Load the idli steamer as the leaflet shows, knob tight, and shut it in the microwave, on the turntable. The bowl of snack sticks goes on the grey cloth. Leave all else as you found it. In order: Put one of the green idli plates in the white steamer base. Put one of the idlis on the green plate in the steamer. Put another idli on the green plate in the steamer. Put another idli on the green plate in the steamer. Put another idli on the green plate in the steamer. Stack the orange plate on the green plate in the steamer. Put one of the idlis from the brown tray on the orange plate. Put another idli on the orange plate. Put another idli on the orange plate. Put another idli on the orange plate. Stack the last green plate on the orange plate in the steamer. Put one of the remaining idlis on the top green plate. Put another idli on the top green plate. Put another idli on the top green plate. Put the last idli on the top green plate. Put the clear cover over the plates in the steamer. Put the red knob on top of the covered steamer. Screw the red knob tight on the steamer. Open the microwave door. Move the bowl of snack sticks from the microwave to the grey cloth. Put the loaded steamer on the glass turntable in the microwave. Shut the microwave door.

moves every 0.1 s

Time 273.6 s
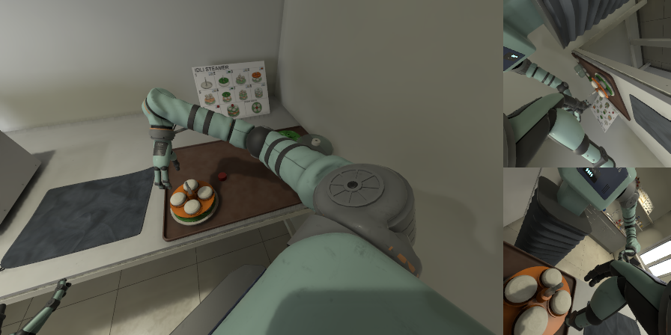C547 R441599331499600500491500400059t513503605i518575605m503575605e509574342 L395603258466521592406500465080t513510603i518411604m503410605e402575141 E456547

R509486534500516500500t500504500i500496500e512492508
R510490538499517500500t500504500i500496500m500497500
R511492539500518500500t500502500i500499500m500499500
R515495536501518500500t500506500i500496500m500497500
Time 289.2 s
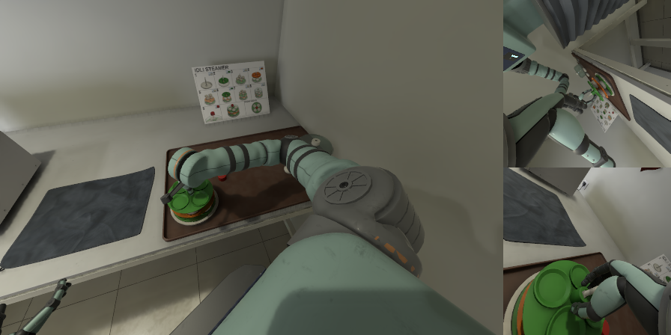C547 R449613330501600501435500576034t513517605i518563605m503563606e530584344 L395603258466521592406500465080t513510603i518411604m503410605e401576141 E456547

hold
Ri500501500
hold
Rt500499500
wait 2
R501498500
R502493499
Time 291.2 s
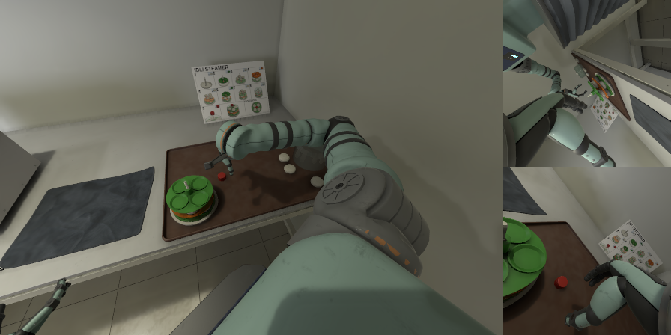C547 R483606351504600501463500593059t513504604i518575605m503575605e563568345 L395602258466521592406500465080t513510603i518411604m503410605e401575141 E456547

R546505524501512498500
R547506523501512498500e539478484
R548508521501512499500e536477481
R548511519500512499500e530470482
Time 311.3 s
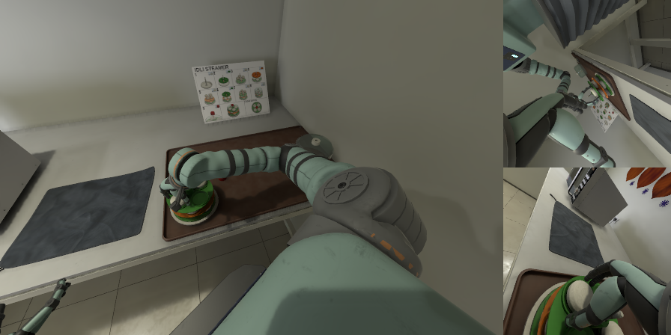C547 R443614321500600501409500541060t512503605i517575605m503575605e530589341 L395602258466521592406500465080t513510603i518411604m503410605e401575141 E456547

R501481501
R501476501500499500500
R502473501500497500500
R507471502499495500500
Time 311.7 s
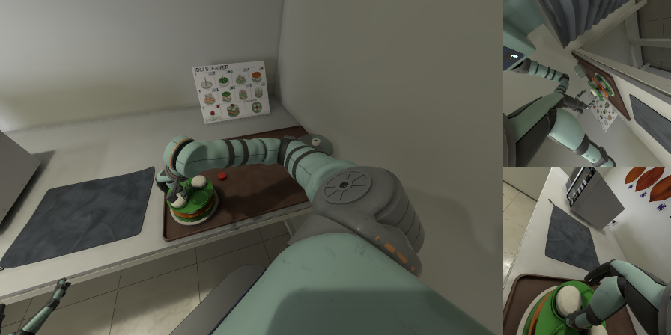C547 R443606322500600501408500540060t512503605i517575605m503575605e529583344 L395602259466521592406500465080t513510603i518411604m503410605e401575141 E456547

R514472504499494500500t500497500i500503500m500504500e511484508
R524478507500492500500t500496500i500504500e524490506
R534485509500490500500
R544489513500488500500
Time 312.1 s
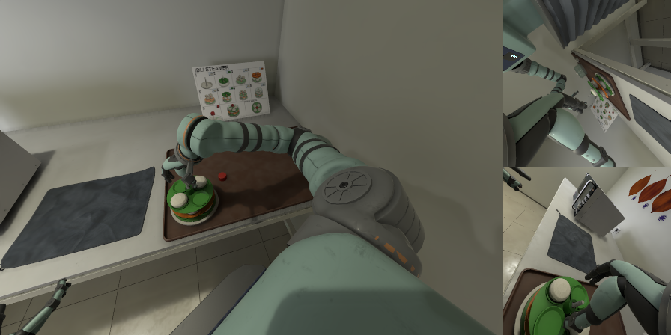C547 R453595324500600501404500527067t512499605i517579605m503579605e539578347 L395603258466521592406500465080t513510603i518411604m503410605e402576141 E456547

R551492515499487500500
R554494515499487500500e564492489
R554495513500486499500e563492483
R553498512500486499500e559492477
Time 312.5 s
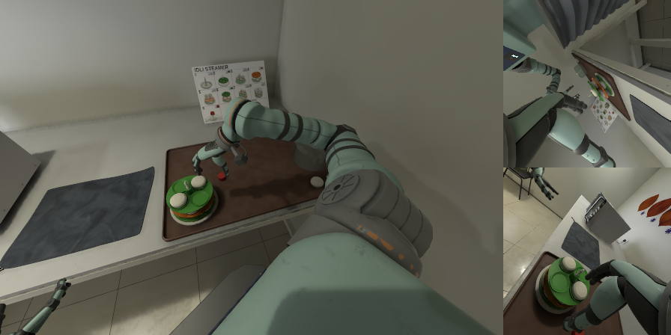C547 R475592331499600500400499507067t512499605i517579605m503579605e566574342 L395602258466521592406500465080t513510603i518411604m503410605e401575141 E456547

R551501511499487499500e555493473
R550507513499487499500e548500469
R549511515500487499500e539507468
R549515514500487499500e532512467
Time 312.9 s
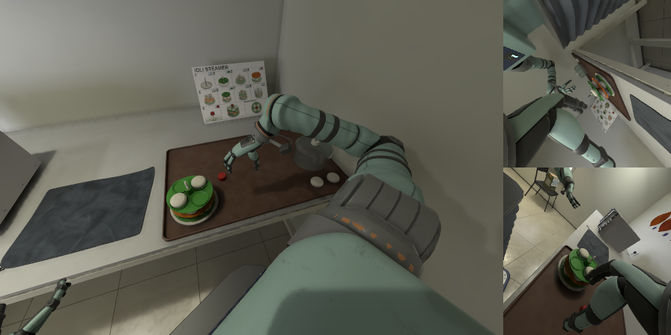C547 R497595336499600500401499487067t512499605i517579605m503579605e588574329 L395603259466521592406500465080t513510603i518411604m503410605e401575141 E456547

R549519513500486498500e526514468
R548520514500486498500e521511471
R548521514500487498500e517508474
R549520513500487498500e515505477
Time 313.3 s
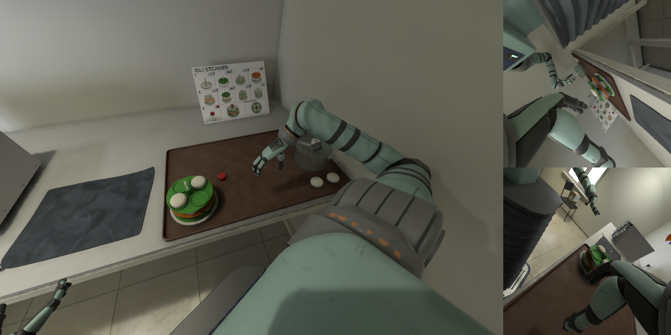C547 R518604342499600500406499466068t512499605i517579605m503579605e597581315 L395603259466521592406500465080t513510603i518411604m503410605e401576141 E456547

R550518511500486498500
R549519512500486499500
R548520514500487499500
R548521515500487498500
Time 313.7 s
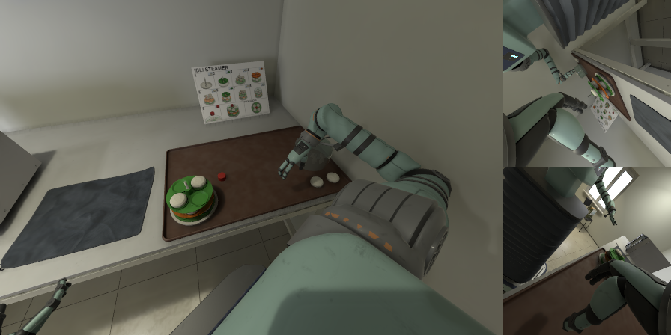C547 R539612348499600500415499447068t512499605i517579605m503579605e602581307 L395603259466521592406500465080t513510603i518411604m503410605e401576141 E456547

R548521514500487498500
R548520512500487498500e502497499
R548519512500487498500e501497501
R540517510500489498500e499499503
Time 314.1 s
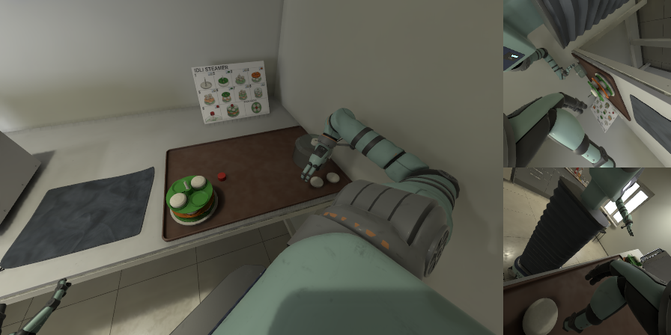C547 R561621354499600499427499431068t512499605i517579605m503579605e603579306 L395603259466521592406500465080t513510603i518411604m503410605e401576141 E456547

R529513508500491498500
R516508504
R504504500500498498500
hold
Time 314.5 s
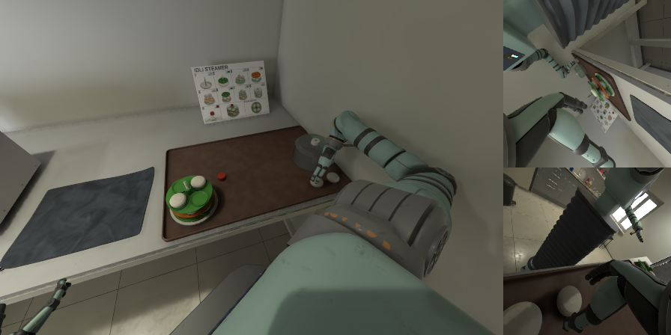C547 R568626356501600499434500425068t512499605i517579605m503579605e603579308 L395602258466521592406500465080t513510603i518411604m503410605e401575141 E456547

hold
R500499499500500500500
hold
R500501500
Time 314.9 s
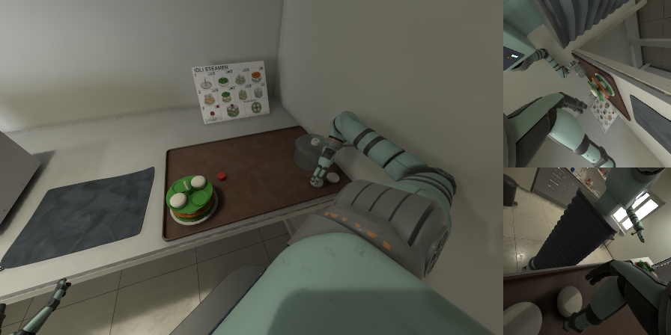C547 R568626356501600499434500425068t512499605i517579605m503579605e603579308 L395602259466521592406500465080t513510603i518411604m503410605e401575141 E456547

R499511499
R498521499501500500500t500502500i500497500m500497500
R498520499i500498500m500499500
R499514499t501506501i500496501m500498500
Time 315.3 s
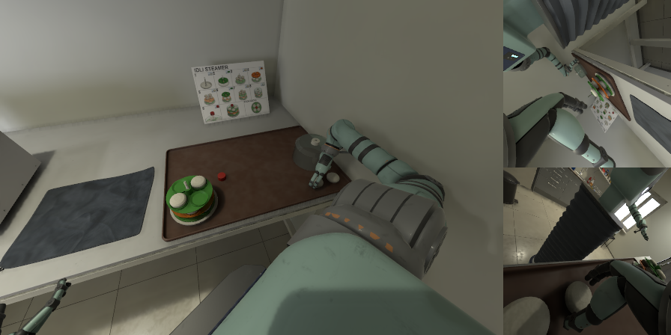C547 R568634355501600500434500425064t512501605i517577605m503578605e601585307 L395602259466521592406500465080t513510603i518411604m503410605e401575141 E456547

R500506499t500501500i501500500
Rt500503500i500497500m500498500
Rt500499499i500500499m500499500
Rt500501500m500499500
Rt500506500i500496500m500496500
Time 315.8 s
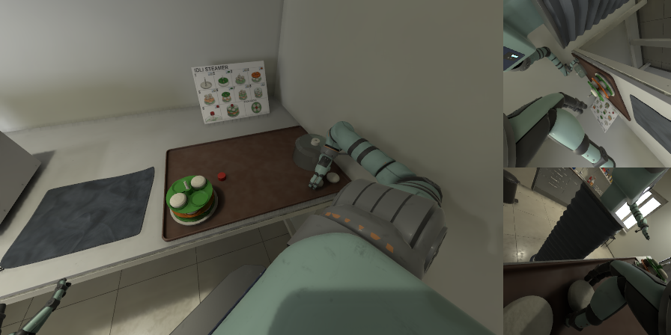C547 R568635355501600500434500425060t513503605i518575605m503576605e600586306 L395602259466521592406500465080t513510603i518411604m503410605e401575141 E456547

Rt500504500i500495500m500495500
Rt500508500i500490500m500490500
Rt500508500i500495500m500495500
Rt500503500i500495500m500495500
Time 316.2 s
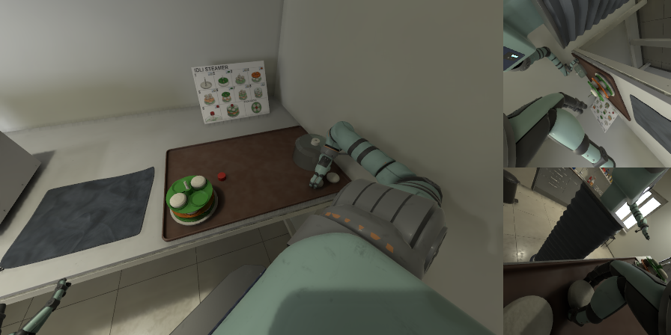C547 R568635355501600500434500425046t513510605i518568605m503568605e600586306 L395602259466521592406500465080t513510603i518411604m503410605e401575141 E456547

Rt500500499i500499500m500499500
Rt500505500i500495500m500498500
Rt501511499i500493499m500497499
Rt501513499i500492499m500496499
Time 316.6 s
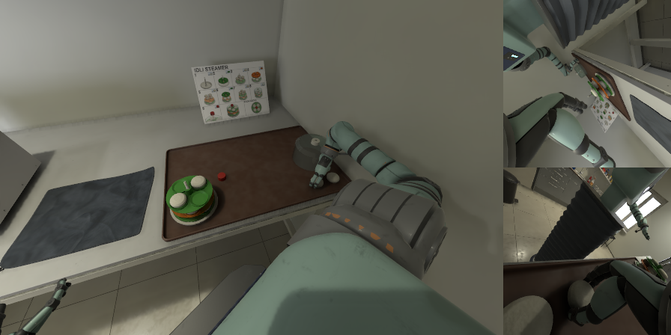C547 R568635355501600500434500425045t513510605i518567605m503567605e600586306 L395602259466521592406500465080t513510603i518411604m503410605e401575141 E456547

Rt501513498i500491499m501495499
hold
hold
hold
hold
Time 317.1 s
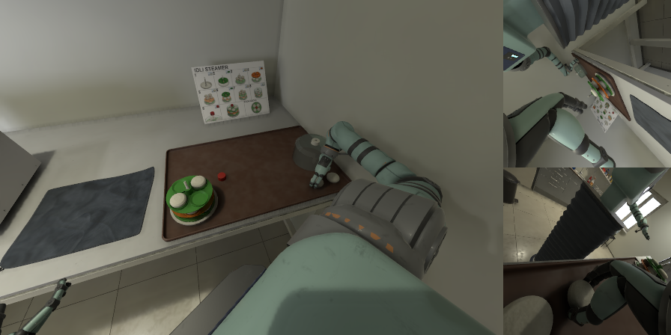C547 R568635355501600500434500425044t513510604i518566605m504567605e600586306 L395602259466521592406500465080t513510603i518411604m503410605e401575141 E456547

R499499500
R498499500
hold
hold
hold
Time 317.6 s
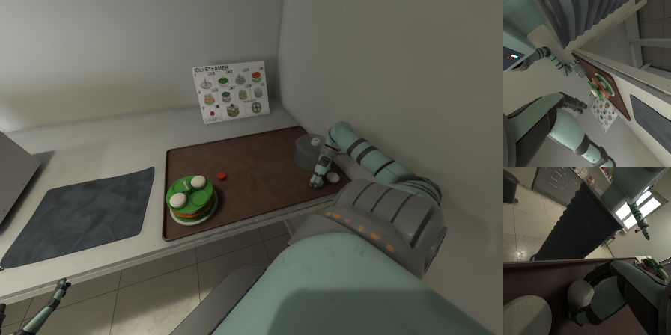C547 R568635355501600500434500425044t513510604i518566605m504567605e600586307 L395602259466521592406500465080t513510603i518411604m503410605e401575141 E456547

R497488499
R493478499
R482476496500499500500
R469477493500497500500
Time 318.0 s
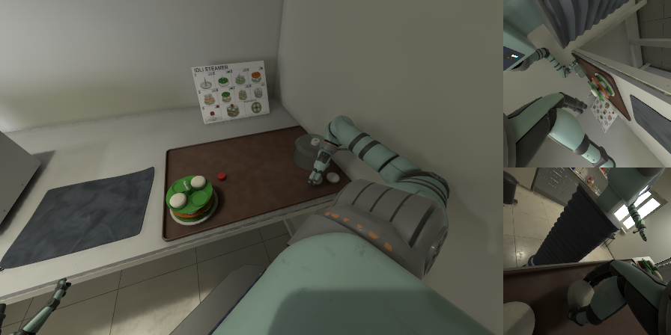C547 R564628355501600500434501425044t513510604i518566605m504567605e601582307 L395602259466521592406500465080t513510603i518411604m503410605e401575141 E456547

R459481491500497501500e495498510
R454485490499497501500e491503512
R452488489499496501500e488504515
R452489489500496501500e485504518
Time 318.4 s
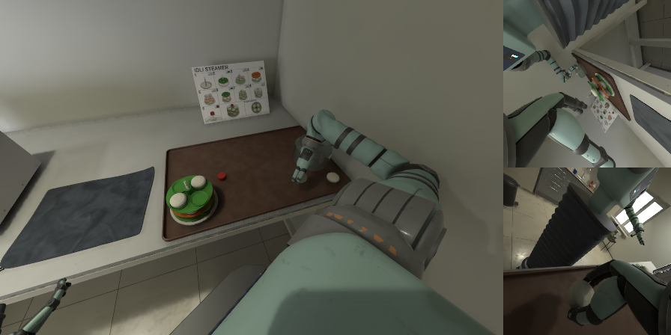C547 R545622350501600500439501421044t513510604i518566605m504567605e598581313 L395602259466521592406500465080t513510603i518411604m503410605e401575141 E456547

R452488489500496501500e483503520
R452487489500496501500e479504522
R453488489500497501500
R453488489500497501500
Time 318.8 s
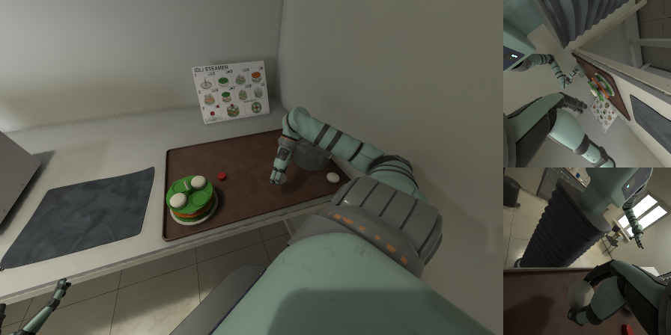C547 R526618346501600500443501418044t513510604i518566605m504567605e590583323 L395602259466521592406500465080t513510603i518411604m503410605e401575141 E456547

R452488488500496501500
R450487487500496501500e466507523
R451486486499497501500e463508522
R453487485500497501500e462506520
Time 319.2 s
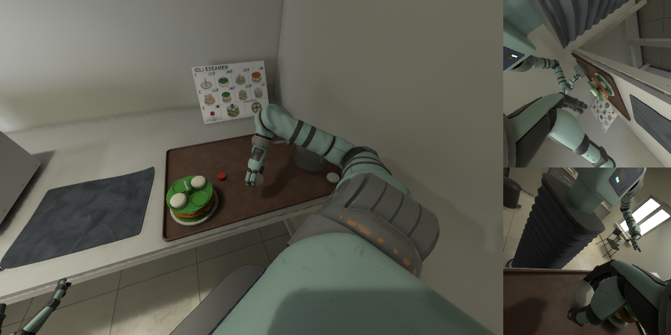C547 R503612340502600500448501414044t513510604i518566605m504567605e575584333 L395603259466521592406500465080t513510603i518411604m503410605e401575141 E456547

R452489484500496501500e459506518
R451491483500496501500e455507515
R451493482500496501500e453508511
R452494481500496502500t502513499i499491499m500495499
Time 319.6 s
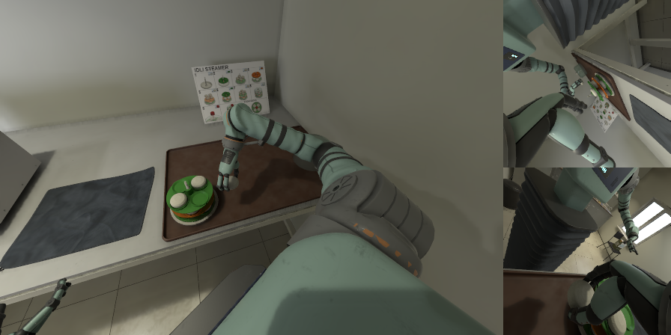C547 R481609333502600500454501411044t513510604i518566605m504567605e556587340 L395603259466521592406500465080t513510603i518411604m503410605e401575141 E456547

R454493481500497502500
R456493483500497501500
R463494485500497501500
R471494487500498501500e468502498
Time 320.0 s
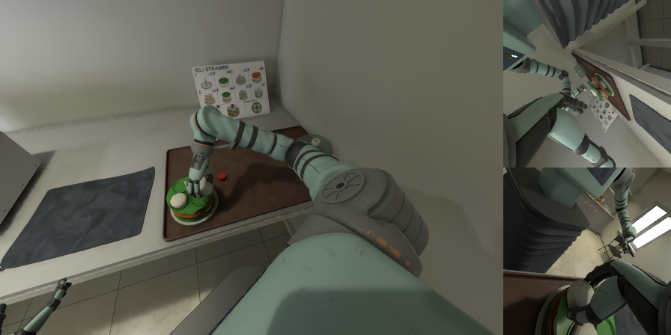C547 R464607327501600500458500409043t514510604i518566605m503566605e537587343 L395603259466521592406500465080t513510603i518411604m503410605e401576141 E456547

R484497492501499501500
R495499496
hold
R502499500
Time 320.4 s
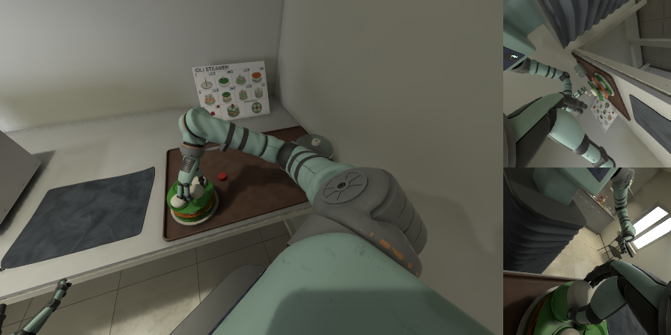C547 R458607324501600500459501409043t514510604i518566605m503566605e532588342 L395603258466521592406500465080t513510603i518411604m503410605e402576141 E456547

hold
Rt500513499
hold
R501499499
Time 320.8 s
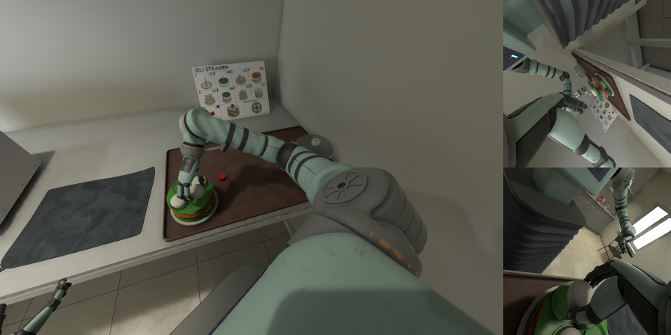C547 R458607324501600500459501409043t514510605i518566605m503566605e532588342 L395603258466521592406500465080t513510603i518411604m503410605e401576141 E456547

R502499499
R503499499
hold
hold
hold
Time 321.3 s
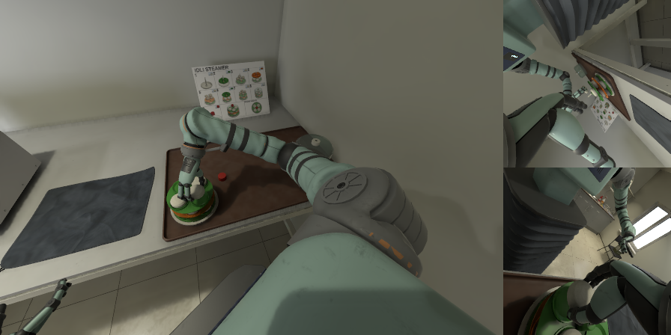C547 R458607324501600500459501409043t514510605i518566605m503566605e532588342 L395603258466521592406500465080t513510603i518411604m503410605e401576141 E456547

R501509500
R502518500
R502515500t499513499m500496500
R502509499t499510499i500494499m500497500
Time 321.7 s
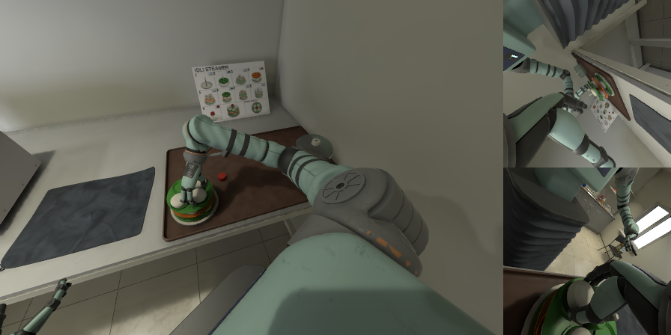C547 R458613324501600500459500409043t513510605i518566605m503566605e533592340 L395603258466521592406500465080t513510603i518411604m503410605e401576141 E456547

R502505499t500503500i500498500m500499500
Rt501499500i500501500m500500499
Rt501499500i500501500m500501500
R501499500t501498500i500502500m500502500
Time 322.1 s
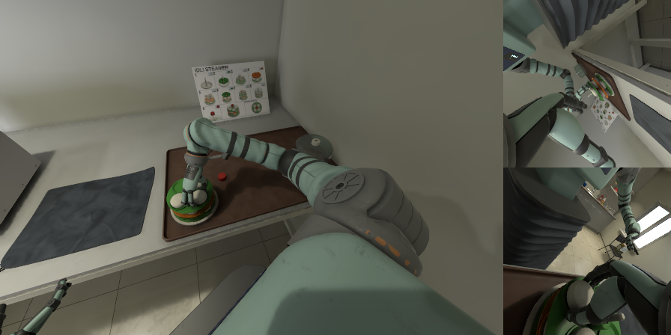C547 R458615324501600500459500409046t513508605i518567605m503567605e533593339 L395603258466521592406500465080t513510603i518411604m503410605e401576141 E456547

Rt500498500i500503500m500503500
Rt500495500i500506500m500506500
Ri500507500m500507500
Rt499497500
